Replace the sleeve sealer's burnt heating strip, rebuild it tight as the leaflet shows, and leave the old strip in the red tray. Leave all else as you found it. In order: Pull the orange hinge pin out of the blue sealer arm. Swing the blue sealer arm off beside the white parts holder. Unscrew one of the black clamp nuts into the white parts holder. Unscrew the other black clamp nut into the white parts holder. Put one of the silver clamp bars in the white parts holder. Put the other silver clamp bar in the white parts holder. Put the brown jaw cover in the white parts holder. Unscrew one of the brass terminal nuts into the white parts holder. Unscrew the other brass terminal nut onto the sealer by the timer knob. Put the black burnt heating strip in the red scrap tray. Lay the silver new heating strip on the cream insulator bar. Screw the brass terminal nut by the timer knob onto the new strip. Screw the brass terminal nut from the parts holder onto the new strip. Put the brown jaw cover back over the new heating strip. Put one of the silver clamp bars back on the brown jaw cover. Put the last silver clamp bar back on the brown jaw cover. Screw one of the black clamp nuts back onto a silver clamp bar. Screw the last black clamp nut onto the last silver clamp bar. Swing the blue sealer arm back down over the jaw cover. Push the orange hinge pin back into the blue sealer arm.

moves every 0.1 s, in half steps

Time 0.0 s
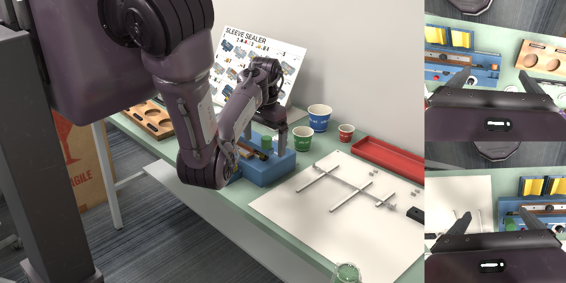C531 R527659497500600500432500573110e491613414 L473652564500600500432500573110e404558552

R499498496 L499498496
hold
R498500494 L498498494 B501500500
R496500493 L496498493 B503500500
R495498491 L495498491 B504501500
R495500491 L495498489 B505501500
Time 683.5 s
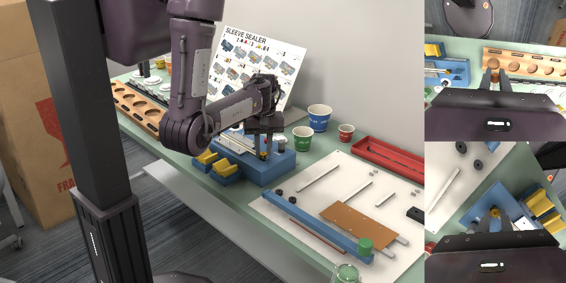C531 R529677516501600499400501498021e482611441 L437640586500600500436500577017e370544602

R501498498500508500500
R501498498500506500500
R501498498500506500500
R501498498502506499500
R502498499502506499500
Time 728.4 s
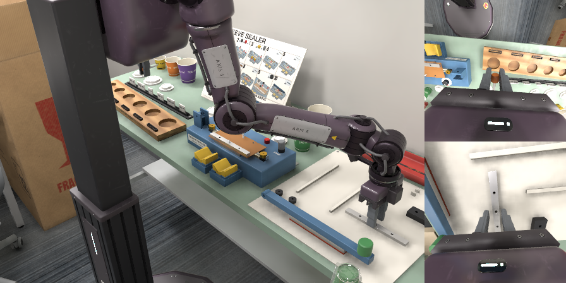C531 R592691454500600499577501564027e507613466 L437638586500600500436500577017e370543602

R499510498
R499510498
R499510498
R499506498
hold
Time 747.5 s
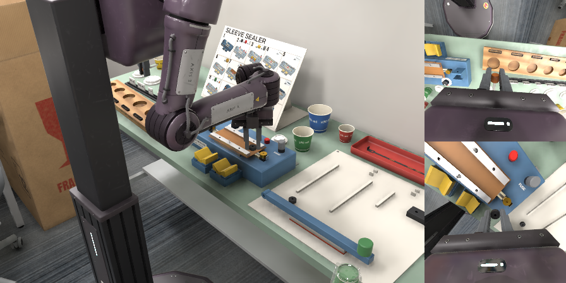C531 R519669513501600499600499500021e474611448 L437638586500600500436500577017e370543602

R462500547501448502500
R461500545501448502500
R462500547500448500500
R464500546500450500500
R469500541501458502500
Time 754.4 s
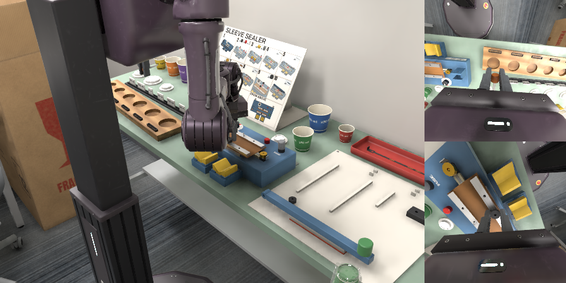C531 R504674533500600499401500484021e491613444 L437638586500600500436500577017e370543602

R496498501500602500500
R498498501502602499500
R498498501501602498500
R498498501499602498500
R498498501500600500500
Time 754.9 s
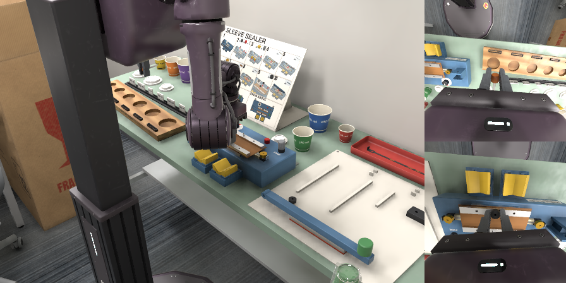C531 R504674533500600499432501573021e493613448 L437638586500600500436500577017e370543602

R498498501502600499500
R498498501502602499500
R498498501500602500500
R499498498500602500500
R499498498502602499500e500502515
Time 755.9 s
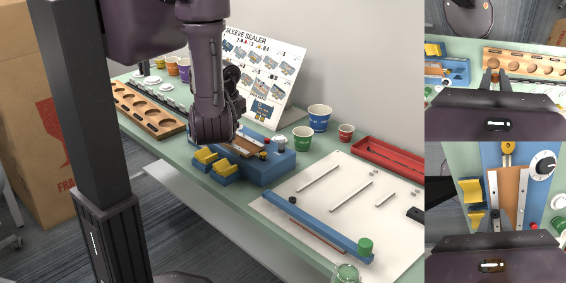C531 R504674533500600499577501564021e494614454 L437638586500600500436500577017e370543602

R499498498500500500500
hold
hold
R499498498500500500515
R499498498500500500509
hold
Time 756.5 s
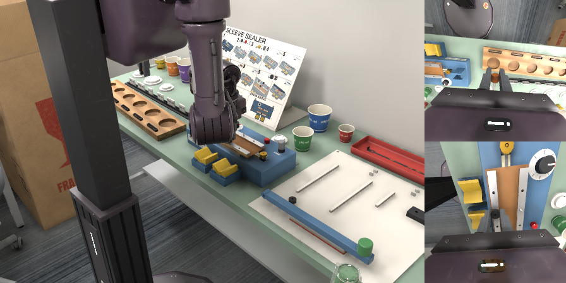C531 R504674533500600499577501563021e494614454 L437638586500600500436500577017e370543602

hold
hold
R501500496
hold
hold
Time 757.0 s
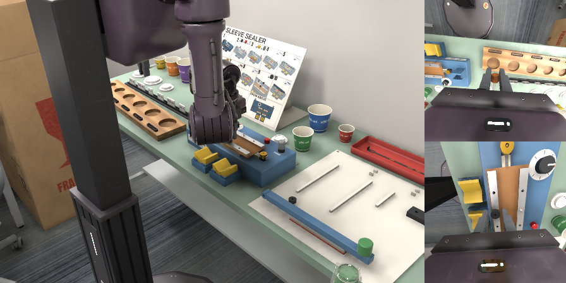C531 R503674533500600499577501563030e494614454 L437638586500600500436500577017e370543602

R501500498
hold
hold
R499500496500478500500
R499500496500452500500
R501500498500426500500
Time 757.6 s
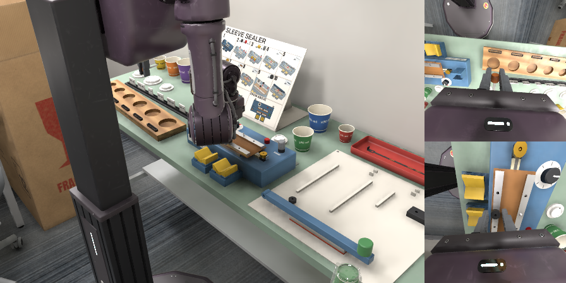C531 R503674533500600499559501581030e494614453 L437638586500600500436500577017e370543602

R501498498502408501500
R501498496501400502500
R499500496500398500500
R499500498500398500500
R499498498501398502500
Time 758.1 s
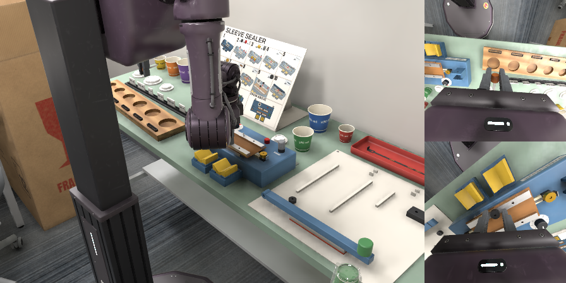C531 R504674533501600499467502594030e493613447 L437638586500600500436500577017e370543602

R499498498501398502500
R499498498501398502500
R499500496500400500500
R499500498500400500500
R499498498501398502500
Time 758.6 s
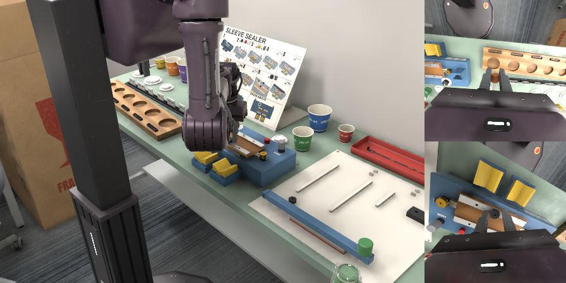C531 R504674533501600499403501525030e492613444 L437638586500600500436500577017e370543602

R499498498501398502500
R499498498501398502500
R499500498500398500500
R501500496500400500500
R501500496501400502500
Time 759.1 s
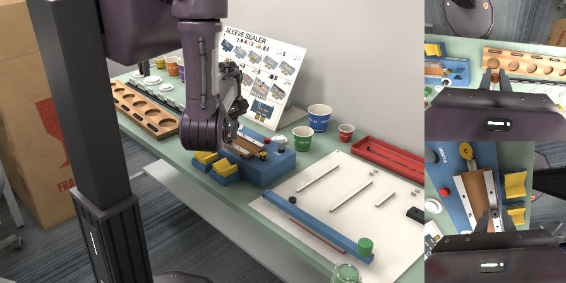C531 R504674533501600499425500434030e490613445 L437638586500600500436500577017e370543602

R499498496501398502500
R499498498500398500500
R501500498500398500500
R501500498501398502500
R501498498501398502500
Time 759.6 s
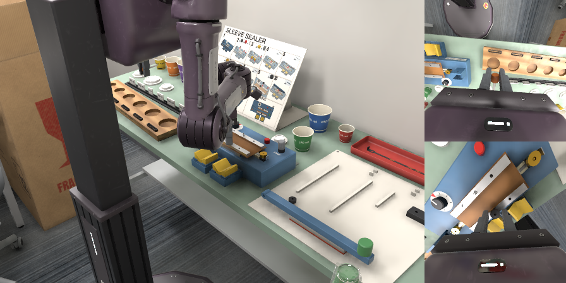C531 R504674533500600500514500401030e489613448 L437638586500600500436500577017e370543602

R499498498500400500500
R499500498500398500500
R499500498500398500500
R500498500500400500500
R499500498499398502500e497502518
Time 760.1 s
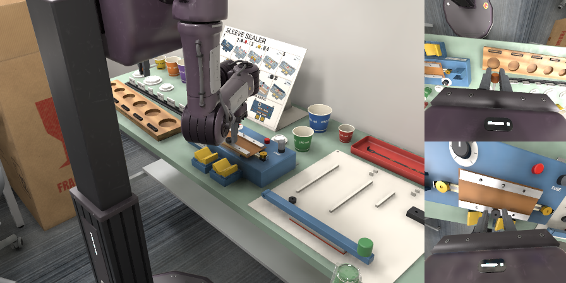C531 R504674534500600500590500456030e491614454 L437638586500600500436500577017e370543602

R501500498499398502500e494500506
R499500496500398500500e497500503
R499498498500398500500e502500508
R499498498500402500500
R499500498501420502500e503500511
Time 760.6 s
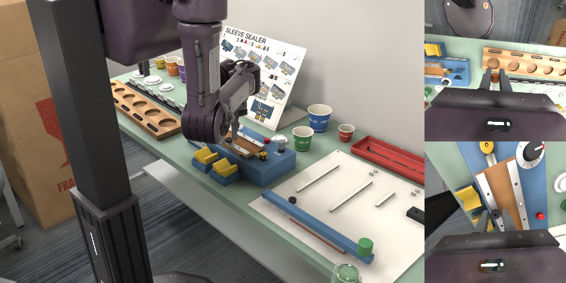C531 R504674533500600499588500548030e491614456 L437638586500600500436500577017e370543602

R501500498501442502500
R499500496500470500500
hold
R499500496500500500500
hold
R501500498500500500470
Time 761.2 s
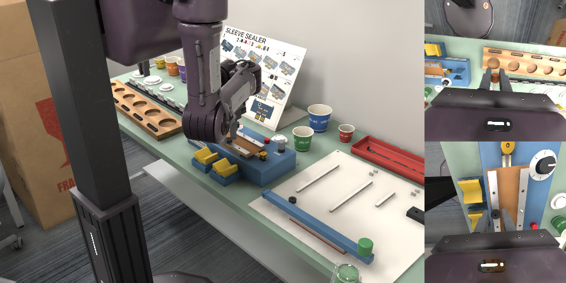C531 R503674533500600499577500564030e491614457 L437638586500600500436500577017e370543602

hold
hold
hold
hold
hold
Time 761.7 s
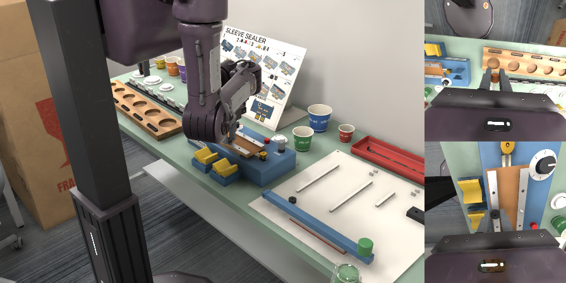C531 R504674533500600499577501564021e491614457 L437638586500600500436500577017e370543602

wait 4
R501498498
hold
hold
R501498498500522500500
R501498496500546500500
R503498495502572499500e494498475
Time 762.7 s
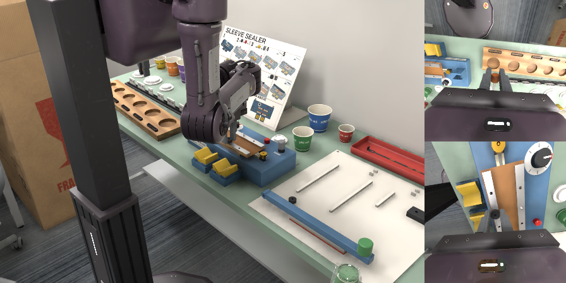C531 R504674533500600499587501550021e491614456 L437638586500600500436500577017e370543602

R501498496500590500500
R501498496499600498500
R501498496499602498500
R501498496500602500500
R501498496499600498500
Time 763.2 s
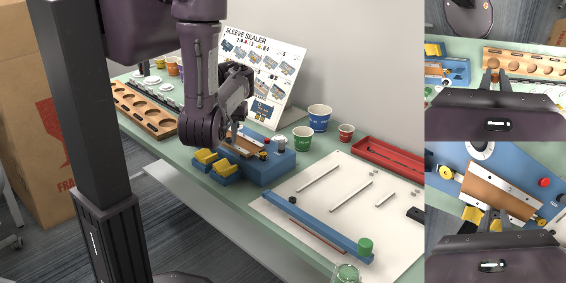C531 R504675533500600500596500470021e489614449 L437638586500600500436500577017e370543602

R501498496499600498500
R501498496500600500500
R499498496500600500500
R499498496499600498500
R499498496499600498500
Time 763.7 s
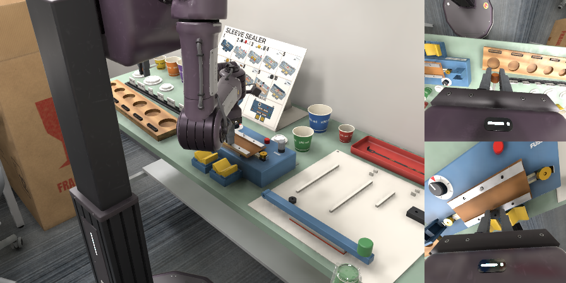C531 R504675533500600500521500402021e489613445 L437638586500600500436500577017e370543602

R499498496500600500500
R499498498500600500500
R499496498500600500500
R499496498499600498500
R499496498499600498500
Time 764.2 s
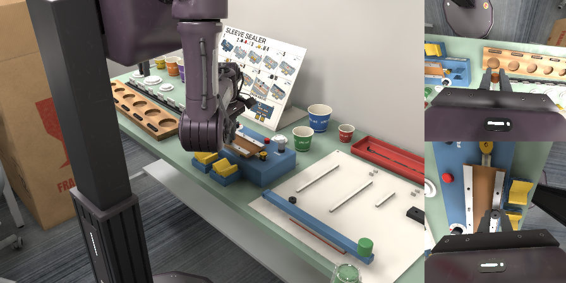C531 R504675533500600499432500427021e490613444 L437638586500600500436500577017e370543602

R500498500502600499500
R500498500502600499500
R500498500502600499500
R502498499501598498500
R502498499499600498500e510502520
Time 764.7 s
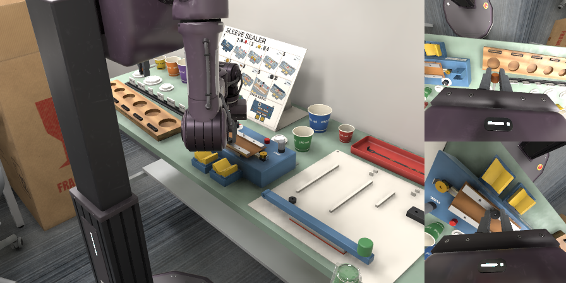C531 R504675533500600499401500514021e491613445 L437638586500600500436500577017e370543602

R500498500500600500500
R502498499502600499500
R502498499501600498500
R502498499501600498500
R502498499501600498500
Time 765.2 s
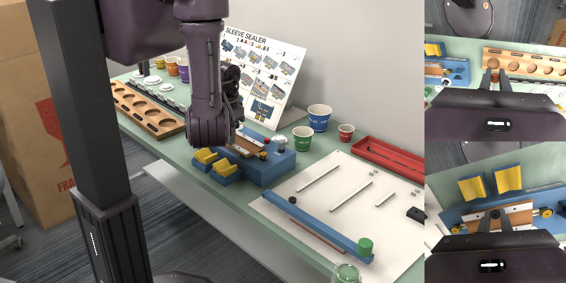C531 R504675533500600499455501590021e492614450 L437638586500600500436500577017e370543602

R502498499500598500500
R502498499500600500500
R502498499501600498500e504502513
R502498499501600498500e504500501
R502498499501600498500e504500499
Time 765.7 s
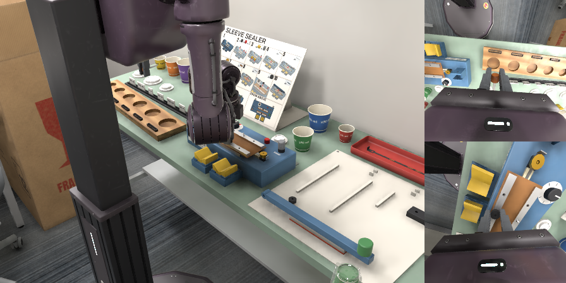C531 R504675533500600499547501588021e493614454 L437638586500600500436500577017e370543602

R501498498502600499500e502500499
R503498497500600500500e502500499
R503498497499596498500e502498499
R501498498499580498500
R501498496499556498500e505500503
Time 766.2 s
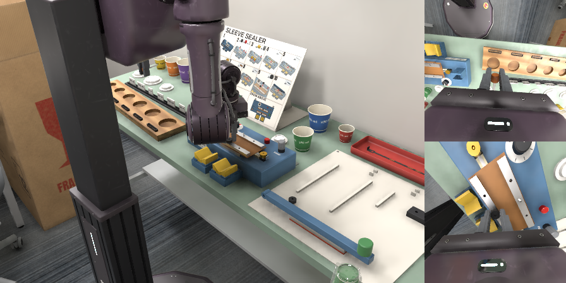C531 R504675533499600499598501518021e493614454 L437638586500600500436500577017e370543602

R501498496502530499500
hold
hold
R501498496499500498515
R501498496499500498509
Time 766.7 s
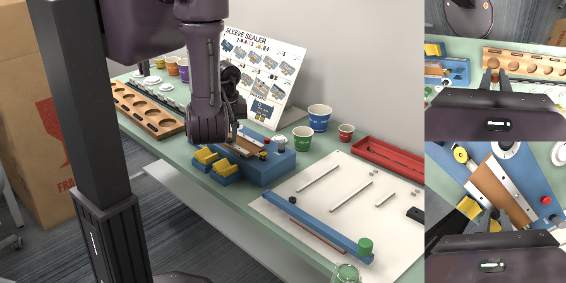C531 R504675533500600500600500505021e492614454 L437638586500600500436500577017e370543602

hold
hold
hold
hold
hold
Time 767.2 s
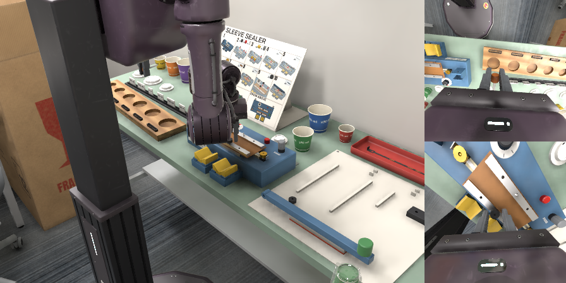C531 R504674533500600500600500505030e493614454 L437638586500600500436500577017e370543602

hold
R499498498501478502500
R499498498501452502500
R499500496500428500500
R499498498500410500500
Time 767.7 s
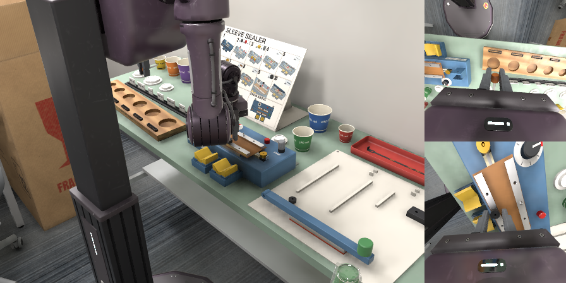C531 R504674533500600499589500545030e493614452 L437638586500600500436500577017e370543602

R501498498500402500500
R501500496500400500500
R499500498501400502500
R499500498501402502500
R499500496501400502500
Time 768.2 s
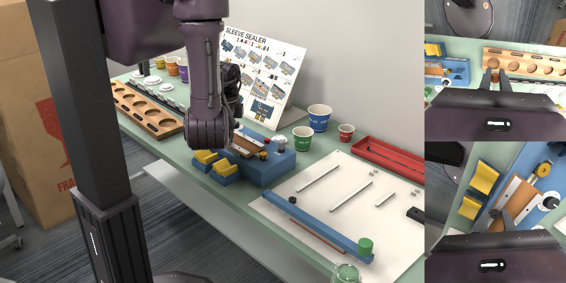C531 R504675533500600499514501599030e492613447 L437638586500600500436500577017e370543602

R501498496500400500500
R499498496500400500500
R499498498501400502500
R500498500501402502500
R499498498501402502500
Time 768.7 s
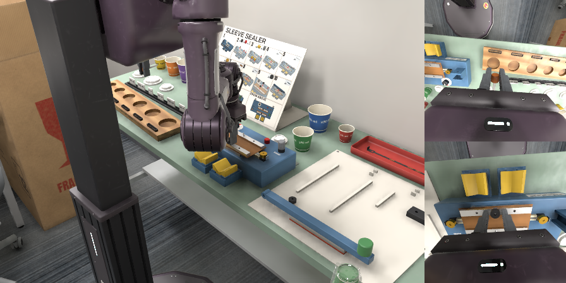C531 R504674533500600499434501575030e491613444 L437638586500600500436500577017e370543602

R499500498500400500500
R499500498500400500500
R501498498500400500500
R501498496501400502500
R499500496501402502500
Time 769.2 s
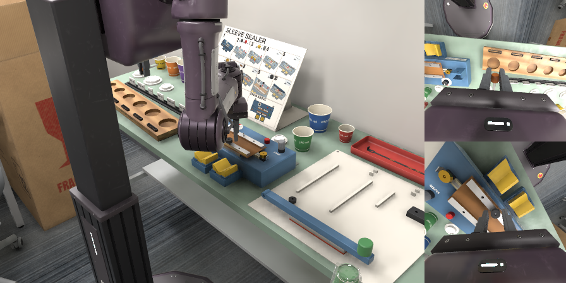C531 R504674533500600500402500479030e490613445 L437638586500600500436500577017e370543602

R499500498500402500500
R500498500500400500500
R499498498500400500500
R499500496500400500500
R501500496498400501500
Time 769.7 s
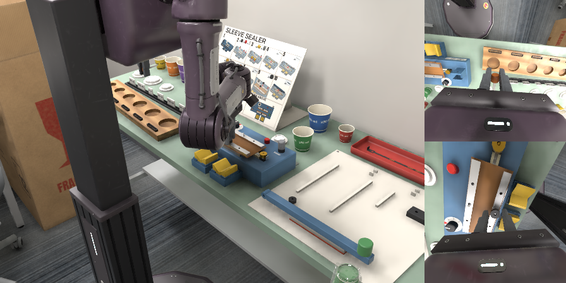C531 R504674533501600500462500408030e490613448 L437638586500600500436500577017e370543602

R501498498499402502500
R499498498501402502500
R499500498500400500500
R501500498500400500500
R499500498501400502500e499502519
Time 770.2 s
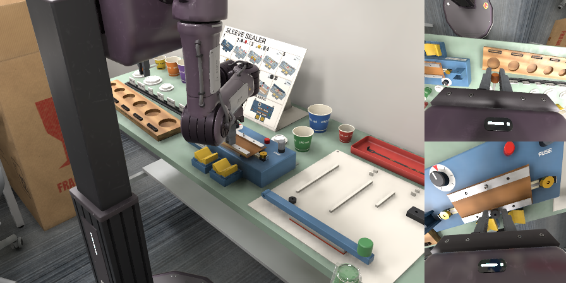C531 R504674533500600500545500411030e491614454 L437638586500600500436500577017e370543602

R499498498501400502500e497500509
R499498496500400500500e497500503
R499500496500402500500e501500502
R499500498500400500500e502500501
R501500498500400500500e503500503
